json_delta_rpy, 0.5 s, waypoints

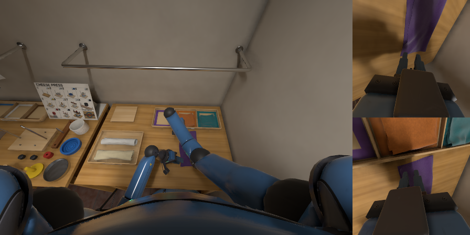R 556 -62 58, 1 -38 -92, 4 -92 38, 16. L 329 -31 53, -2 -69 -73, 4 -73 69, 21. Base. Camera 104 -2 832, 59 -2 -80, -3 -100 0

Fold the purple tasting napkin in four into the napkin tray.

{"right": {"position": {"x": -11.0, "y": -34.7, "z": 10.0}, "rotation": {"roll": 5.6, "pitch": 1.3, "yaw": 18.2}, "grip": 0.28}, "left": {"position": {"x": 15.9, "y": -2.5, "z": 10.0}, "rotation": {"roll": 4.1, "pitch": 9.2, "yaw": 15.3}, "grip": 0.28}, "base": {"forward": 0.1, "left": -0.3, "turn_left": 0.0}}
